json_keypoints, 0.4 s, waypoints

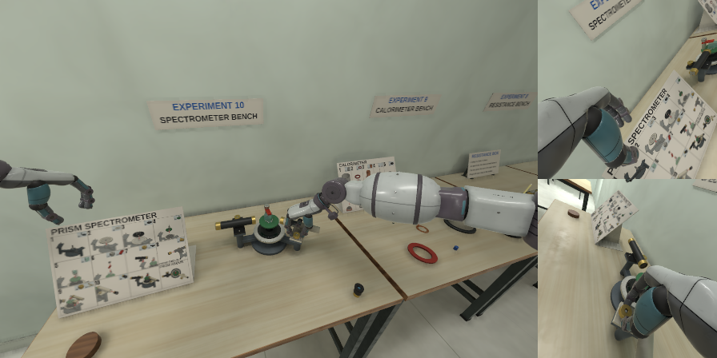R 660 -211 1003, -2 0 -100, 49 87 -1, 8, tips 18 40 153, 27 81 155, 9 56 87. L 663 517 1207, 0 0 -100, -94 34 0, 52, tips 21 -22 153, 33 -94 154, 9 -95 154. Base. Head -9 29. Camera 145 -14 1555, 87 -13 -48, -15 -99 0
{"right": {"points": [662.2, -211.2, 1122.8, 653.5, -223.3, 1002.9, 667.4, -198.6, 1002.7], "thumb": [17.7, 39.9, 152.9], "index": [26.6, 81.5, 154.8], "middle": [9.0, 56.0, 87.4]}, "left": {"points": [662.9, 516.6, 1327.1, 629.2, 529.1, 1207.1, 696.8, 505.0, 1207.1], "thumb": [21.4, -21.9, 153.1], "index": [33.3, -93.8, 154.3], "middle": [9.0, -94.5, 154.2]}, "base": [0.0, 0.0, 0.000], "head": [-0.150, 0.503]}

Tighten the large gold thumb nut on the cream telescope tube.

{"right": {"points": [661.5, -211.0, 1123.1, 650.8, -226.6, 1003.3, 668.4, -195.3, 1003.0], "thumb": [21.4, 34.5, 153.0], "index": [23.6, 86.6, 154.5], "middle": [9.0, 56.0, 87.0]}, "left": {"points": [662.5, 516.7, 1327.2, 628.5, 529.3, 1207.2, 696.7, 504.9, 1207.2], "thumb": [21.1, -21.3, 152.9], "middle": [9.3, -95.1, 154.4]}, "base": [0.0, 0.1, 0.000], "head": [-0.152, 0.503]}
